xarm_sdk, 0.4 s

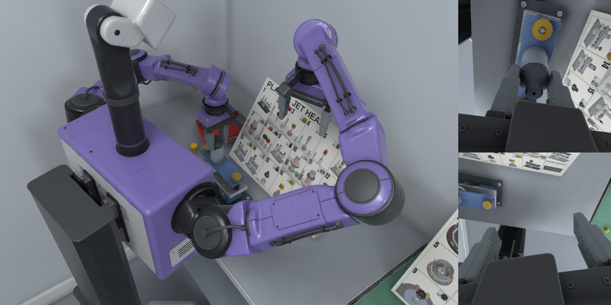R 400 -181 383, 0 0 -100, 19 -98 0, 94. L 352 67 184, 0 0 -100, 99 -14 0, 36. Base. Camera -257 -594 1014, 51 51 -70, 71 -71 0
right.set_servo_cartesian([400.4, -181.3, 383.3, -179.8, -0.1, 10.9])
right.set_gripper_position(850)
left.set_servo_cartesian([351.9, 67.4, 184.0, 179.9, 0.0, 82.2])
left.set_gripper_position(329)
base.move(0.0, 0.0, 0.0)

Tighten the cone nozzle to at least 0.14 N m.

right.set_servo_cartesian([400.0, -180.5, 383.3, -179.9, -0.1, 10.9])
left.set_servo_cartesian([352.7, 68.0, 183.9, 179.9, 0.0, 75.7])
left.set_gripper_position(238)
base.move(0.0, -0.1, 0.0)
